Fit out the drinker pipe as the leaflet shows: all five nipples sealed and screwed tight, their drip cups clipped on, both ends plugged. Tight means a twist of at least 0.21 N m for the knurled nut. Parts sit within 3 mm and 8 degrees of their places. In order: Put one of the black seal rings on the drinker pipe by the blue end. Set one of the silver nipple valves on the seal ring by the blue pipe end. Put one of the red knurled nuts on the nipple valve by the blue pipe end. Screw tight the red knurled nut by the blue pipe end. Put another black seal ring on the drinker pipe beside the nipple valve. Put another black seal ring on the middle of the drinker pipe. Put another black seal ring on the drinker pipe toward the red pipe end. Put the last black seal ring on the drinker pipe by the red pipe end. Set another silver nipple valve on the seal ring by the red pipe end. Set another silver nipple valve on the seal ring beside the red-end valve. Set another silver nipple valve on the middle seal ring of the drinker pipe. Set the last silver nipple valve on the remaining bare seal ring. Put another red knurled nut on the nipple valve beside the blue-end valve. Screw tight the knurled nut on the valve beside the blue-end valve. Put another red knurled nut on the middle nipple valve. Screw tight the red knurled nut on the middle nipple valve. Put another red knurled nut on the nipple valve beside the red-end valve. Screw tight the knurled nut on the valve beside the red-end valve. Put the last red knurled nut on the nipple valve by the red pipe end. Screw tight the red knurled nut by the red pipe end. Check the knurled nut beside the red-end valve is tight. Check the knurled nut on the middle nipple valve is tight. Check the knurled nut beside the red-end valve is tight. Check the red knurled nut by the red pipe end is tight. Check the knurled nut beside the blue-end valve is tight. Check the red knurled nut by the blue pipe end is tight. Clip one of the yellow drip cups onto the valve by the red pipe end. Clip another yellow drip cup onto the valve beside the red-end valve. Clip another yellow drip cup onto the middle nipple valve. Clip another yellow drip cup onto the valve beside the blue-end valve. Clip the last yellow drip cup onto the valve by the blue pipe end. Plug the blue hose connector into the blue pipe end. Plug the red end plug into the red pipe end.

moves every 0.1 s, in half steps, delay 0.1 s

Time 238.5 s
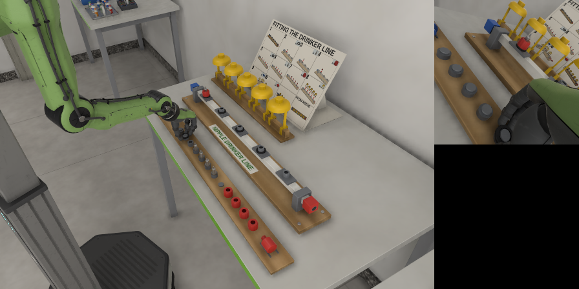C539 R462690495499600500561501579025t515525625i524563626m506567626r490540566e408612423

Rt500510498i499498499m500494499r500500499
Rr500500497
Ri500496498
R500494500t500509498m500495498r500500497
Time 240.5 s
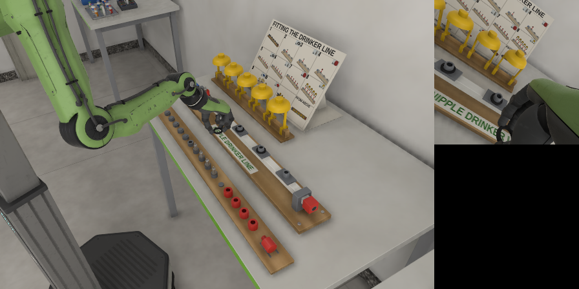C539 R496664465499600500591501541021t516528624i524562625m506566625r490543556e428607397

R572498440500534500500
R568498443498534501500
R565498446498534501500
R564496449500534500500
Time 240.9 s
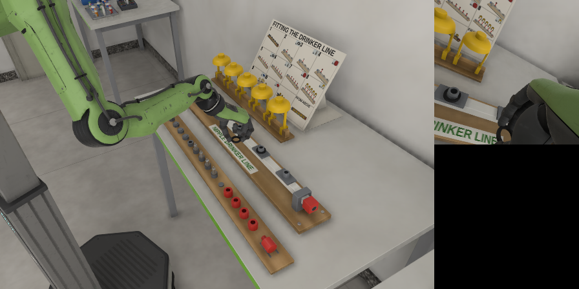C539 R510664454499600500598501518021t516528624i524562625m506566625r490543556e438603393

R560496450499534498500
R559496453499534498500
R557496453500534500500
R555498456500534500500
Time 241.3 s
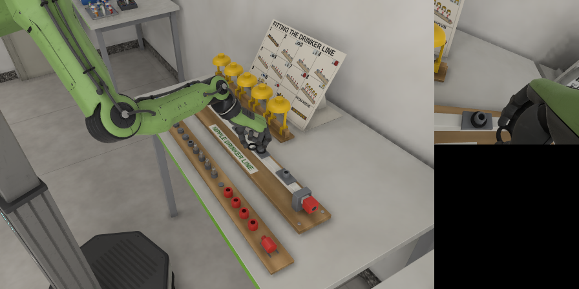C539 R522664444500600500600500493021t516528624i524562625m506566625r490543556e446599393

R552498457498534501500
R550496457498534501500t499512497i499497499
R548496458500534500500
R546498459500532500500
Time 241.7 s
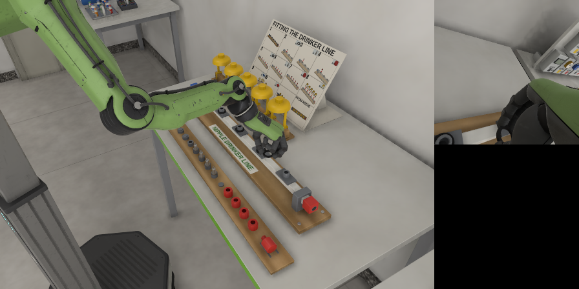C539 R532664436499600500595501469021t515528624i524562625m506566625r490543556e453597396

R547498456499530498500
R543506462499520498500
R531522472500506500500
R516528485500494500500
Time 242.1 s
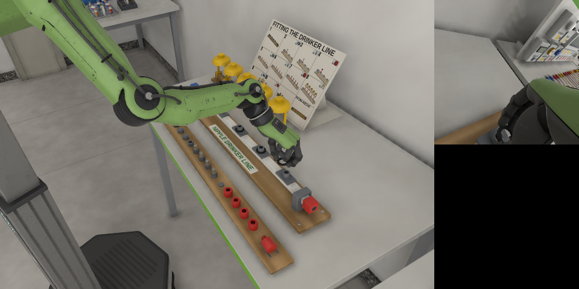C539 R541665428500600500588500453021t515528624i524562625m506566625r490543556e459595400

R506522492500490500500
R501512497500492500500
hold
R500500500500498500500
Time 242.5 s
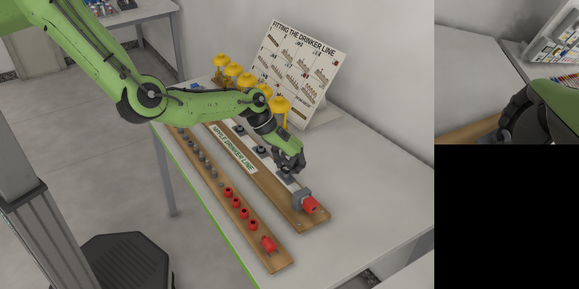C539 R543669427499600500591501458021t515528624i524562625m506566625r490543556e460595402

hold
hold
R500502500500498500500t500511497i500497500m500492497
R502506499500496500500
R502508499500496500500
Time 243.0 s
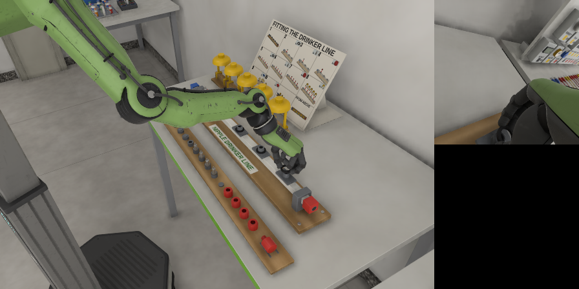C539 R543669427500600500591500459021t515528624i524562625m506566625r490543556e460595402

R502508499500496500500
R501508502500496500500
R500508500500496500500
R500506500
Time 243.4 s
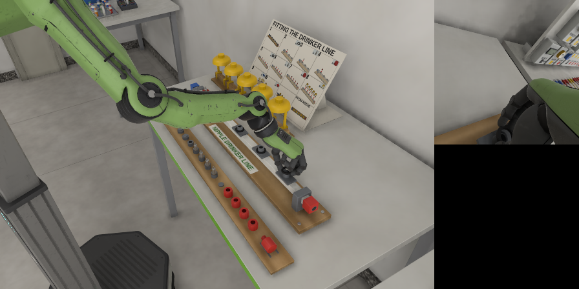C539 R543671427500600500592500461021t515528624i524562625m506566625r490543556e460595403

hold
hold
hold
R498500501500498500500
R499504503
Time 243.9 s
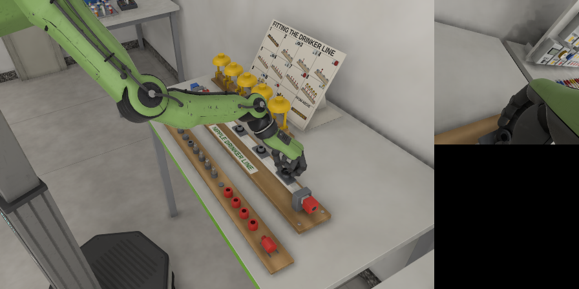C539 R543672427499600500593500462021t515528624i524562625m506566625r490543556e460595404

R499506503500496500500
R498506501500496500500
R500506500500496500500
R500508500500496500500
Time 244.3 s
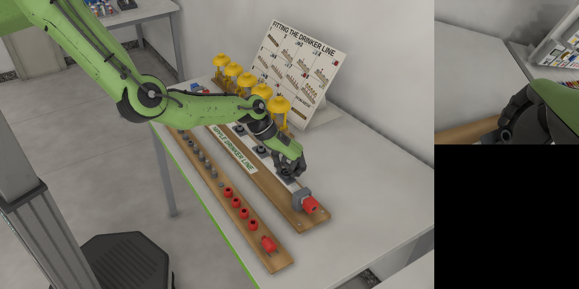C539 R543673427500600500594500465021t515528624i524562625m506566625r490543556e460595404

R500508500
R498508501500496500500
hold
hold
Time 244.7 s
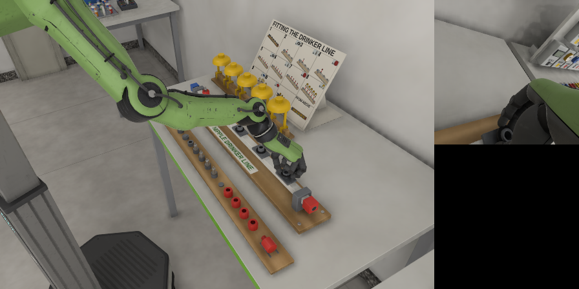C539 R543674427500600500595500467021t514528624i524562625m506566625r490543556e460595404

hold
Rt501508498i499498499m500493497
Rt500503500i500499500m500498500
Rt500499500i500501500m500501500
Rt500498500i500502500m500502500
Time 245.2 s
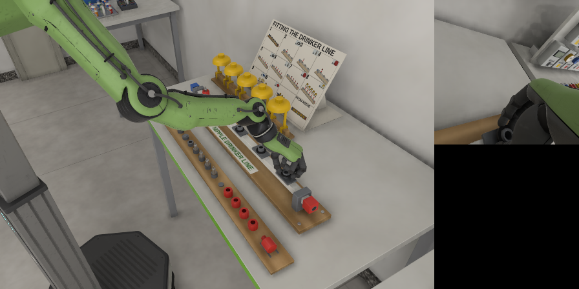C539 R543674427500600500595500468022t514528624i524563625m506567625r490543556e460595404

Rt500497500i500503500m500503500
Rt500495500i500504500m500504500
Rt500492500i500509500m500507500r500498504
Rt501491500m500508500r500497506
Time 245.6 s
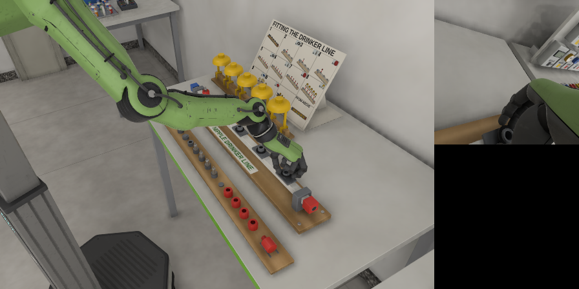C539 R543675427500600500595500468028t514525624i524567625m506570625r490543556e460595404

Rt501492500r500498508
Rt501494501m500504501
Rt500501501r500500504
Rt500503500
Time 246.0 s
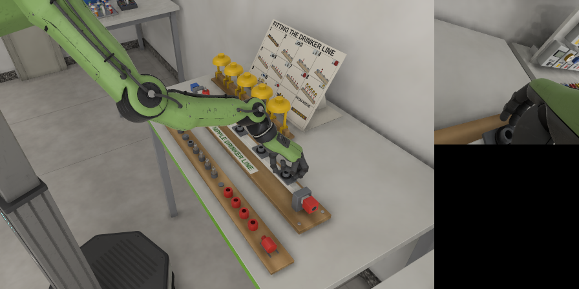C539 R543675427500600500595500468043t515516624i524573625m506575625r490540564e460595404

Rt500504500
hold
Rm500502501
R500502500t500504500i500496500m500498501
R500494500500504500500m500496500
R500484500500510500500m500495500
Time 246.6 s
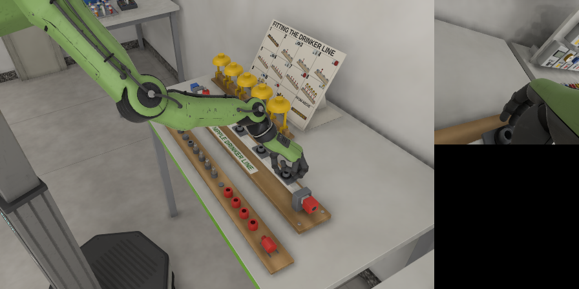C539 R543674427500600500595500467036t515522625i524571625m506575626r490540566e460595404

R502472499500514500500m500499500
R496466501500518500500t500506498i499497499m500498499r500501499
R480462508500514500500t500502500i500499500m500499500r500501500
R459466515t500505499i500497499m500497499r500500499
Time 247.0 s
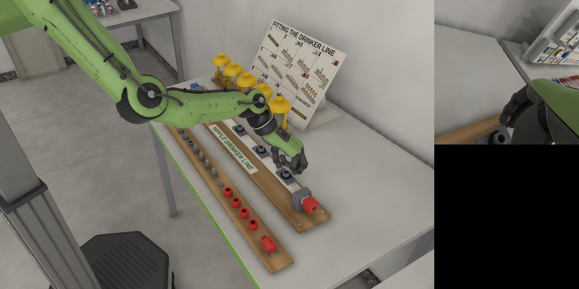C539 R542669427500600500591500458028t515527624i523568625m506571625r490540565e460595402

R441480520500490500500t500507499i500496500m500495499r500500497
R430496524500476500500t500497500i500502500m500499500r500500501
R429504526500468500500i500503501m500501501
R434506524500466500500
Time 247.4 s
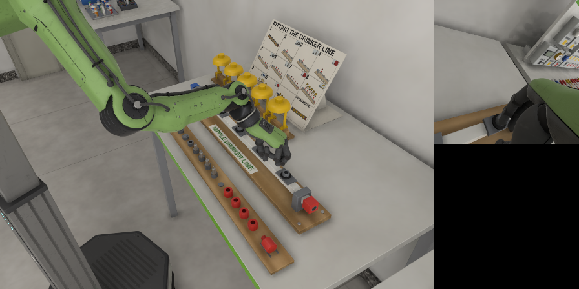C539 R530665431500600500594500466024t515528623i524567625m506568625r490540565e453596394

R439508525501466502500t500498501
R441508525501466502500
R441506525500466500500
R443506524500466500500
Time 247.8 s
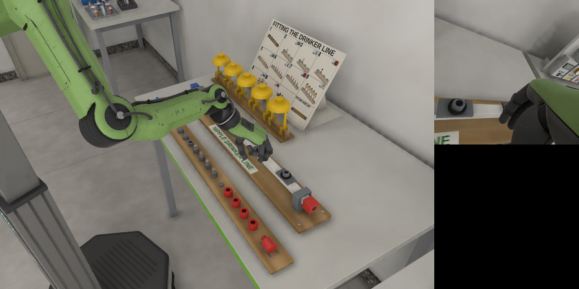C539 R518666435500600500599500490030t515524624i524569626m506569625r490541566e446597386

R440508523500468500500
R436508524501468502500
R432508525503466501500
R430506526502466499500
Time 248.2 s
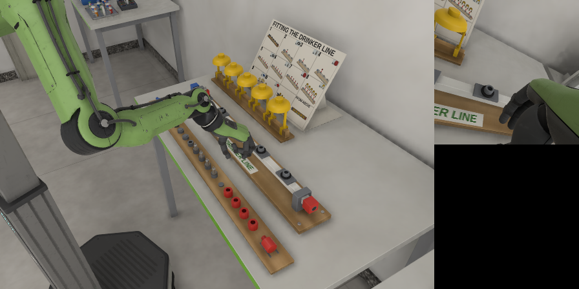C539 R506667440500600500599500513030t515525625i524569626m506569625r490541566e438597381

R430510524500468500500
R434514523500470500500
R449530518500476500500
R466542513500482500500
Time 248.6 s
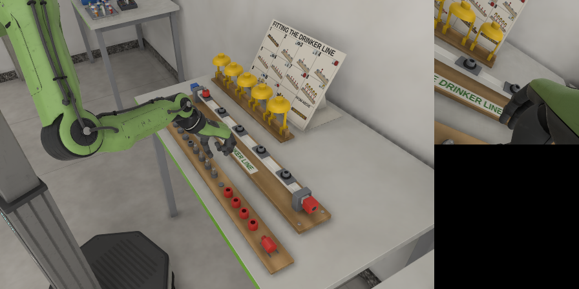C539 R493669444500600500593500535030t515525625i524569626m506569625r490541566e430598378

R483546505500490500500
R494536502500494500500
R498522501
hold
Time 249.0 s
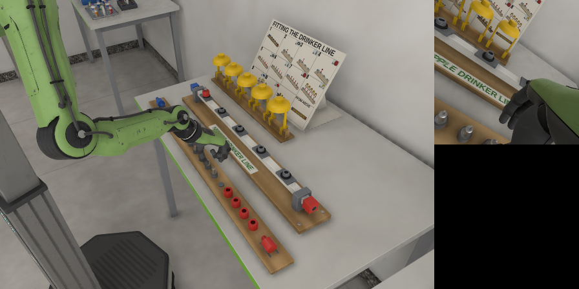C539 R490677445500600499591501542030t515525625i524569626m506569625r490541566e425601381

hold
hold
R499508498500500500500t500504499i500498499m500499499
R497516499t500508498i500496499m500497499r500500498
R497522499500498500500t500503500i500499500m500499500r500499500
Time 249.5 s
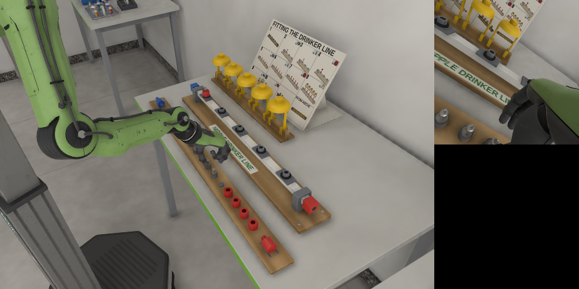C539 R490678445500600500591501542028t515525624i524568625m506569625r490541566e425601382

R498520501t500504499i500498500m500498500r500500499
R497522499500498500500t500496501i500501501m500500501r500500501
R499522498500498500500
R499524498500498500500i500501500
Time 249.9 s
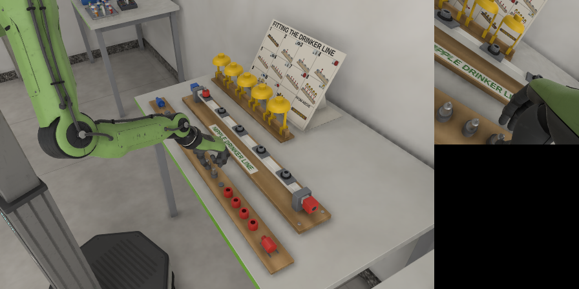C539 R489683445499600500590501544021t515530623i524566625m506567625r490540565e424602384

R500520500
R500512500
hold
hold
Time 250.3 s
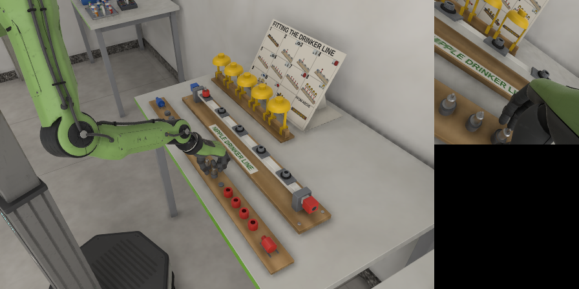C539 R489687445499600500590501544026t515526624i524567625m506567626r490540566e424603386

hold
Rt500502500m500498500
R503498501t500507499i500497500m500496499r500500499
Rt500502500i500499500m500499500r499500500
Rt500505499i500497500m500497499r500500499
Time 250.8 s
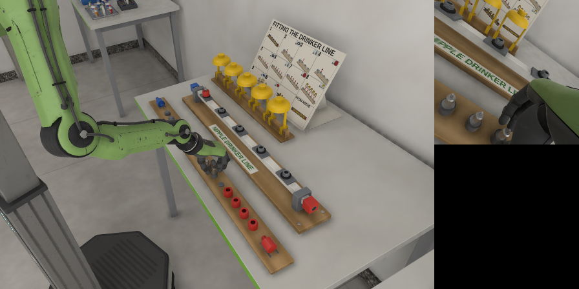C539 R490687445499600500590501544020t515530624i524566625m506565625r490540566e424603386

Rt500499500i500499500m500499500r500500501
Rt500504499i500498499m500497499r500500499
Rt500501501i500496500m500497501r500500501
Rt500502501m500496501
Rt500502501i500497501m500496501
Rt500504500i500496500m500494500
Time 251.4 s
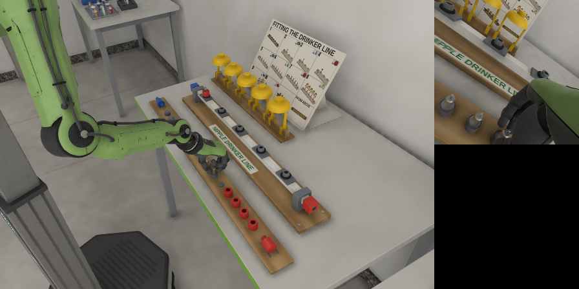C539 R490686445499600500590501544013t515533624i524561625m506561626r490540566e424603386

Rt500505500i500495500m500494500
Rt500505500i500494500m500494500
Rt499500500i500495500m500499499
Ri500494500
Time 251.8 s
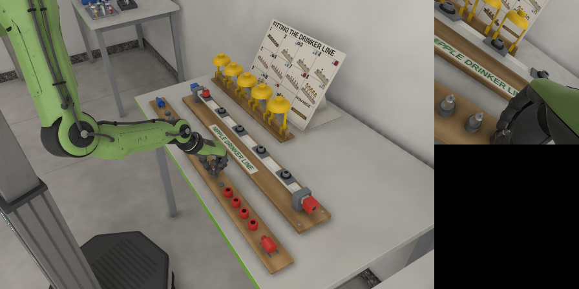C539 R490686445499600500590501544005t516535625i524556626m506556627r490540566e424603386

Rt500507498i499498499m500495498r500500499
Rt501513496i499498498m499493497r500500497
hold
R500498500t501511497r500500497
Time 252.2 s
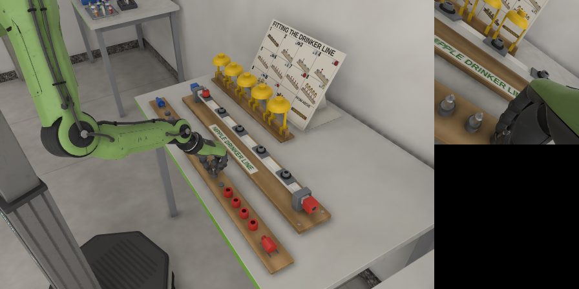C539 R490686445499600500590501544004t515536625i524554626m506555626r490540565e424603386

R500490500i499497499m500494498r500500497
R500478500500502500500r500500497
R503466501
R504454501500504500500t500508497i499496498r500501497
